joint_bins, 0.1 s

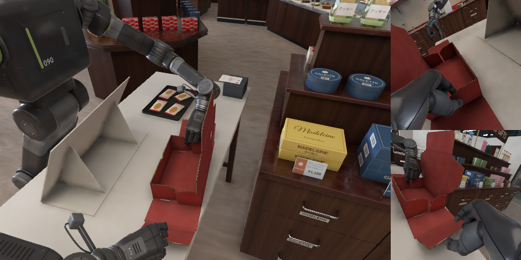R joints 44 57 -67 68 145 -48 -67, 478 -290 880, -7 53 -85, 74 59 31, 25, tips 15 19 125, 15 75 125, 7 44 74, -10 40 66, -22 39 60. L joints 47 32 -61 71 100 -68 -60, 436 107 847, -23 -12 -97, -10 99 -10, 0, tips 16 -40 124, 16 -53 126, 6 -45 63, -10 -41 63, -19 -39 54. Torso joints 389. Base. Camera 667 -560 1470, -22 75 -62, 96 29 1

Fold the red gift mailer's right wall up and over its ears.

123 127 134 121 130 123 135 67 128 128 128 128 128 128 128 128 128 128 128 128 128 128 128 128 128 128 128 128 128 128 0 128 128 128 128 128 128 128 128 128 128 128 128 128 128 128 128 128 128 128
